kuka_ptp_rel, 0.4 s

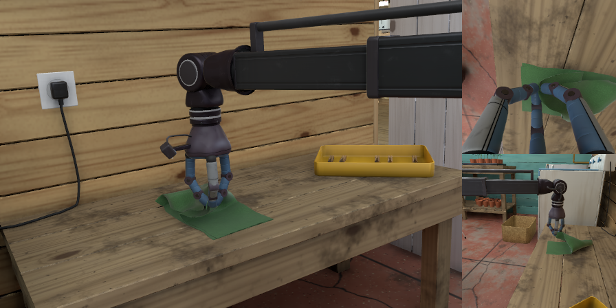R joints -62 216 216 0 -90 38, 455 771 484, -1 0 -100, 91 40 -1, 2, tips 0 -9 144, 8 8 146, -8 -1 145. Torso joints 250. Camera -368 528 762, 95 23 -22, 22 -97 -6

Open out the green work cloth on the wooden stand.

PTP_REL {A1 0.03, A2 -0.3, A3 -0.3, A4 0.06, A5 0.01, A6 -0.03}
GRIP(0.0)
SET_torso({t1 14.4})
